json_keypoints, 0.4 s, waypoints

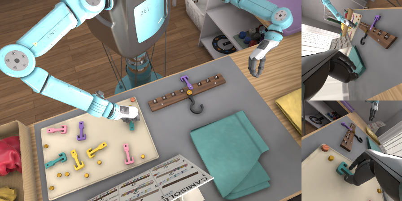R 309 -370 25, 0 0 -100, 68 73 0, 11, tips 15 28 124, 16 65 125, 6 44 74. L 634 97 147, 44 -25 -86, 34 94 -10, 10, tips 15 -34 124, 21 -59 125, 4 -59 125. Base. Camera 651 -587 880, -34 35 -87, 77 63 -5
{"right": {"points": [308.4, -369.8, 145.0, 298.2, -381.7, 25.0, 319.4, -358.9, 25.0], "thumb": [15.1, 28.1, 124.3], "index": [15.5, 65.1, 125.4], "middle": [6.5, 43.5, 74.0]}, "left": {"points": [582.0, 127.2, 250.2, 639.5, 110.7, 145.1, 629.3, 82.7, 148.2], "thumb": [14.9, -34.2, 124.5], "index": [21.1, -59.1, 125.1], "middle": [4.0, -59.3, 125.3]}, "base": [0.0, 0.0, 0.000]}

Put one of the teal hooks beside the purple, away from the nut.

{"right": {"points": [308.4, -369.8, 144.9, 300.6, -379.0, 25.0, 316.8, -361.6, 24.9], "thumb": [15.1, 33.1, 124.3], "index": [15.5, 60.1, 125.4], "middle": [6.4, 43.6, 74.2]}, "left": {"points": [582.0, 127.2, 250.2, 639.5, 111.0, 145.1, 629.2, 82.5, 148.2], "thumb": [14.7, -34.1, 124.2], "index": [21.2, -59.3, 125.2], "middle": [4.0, -59.1, 125.0]}}
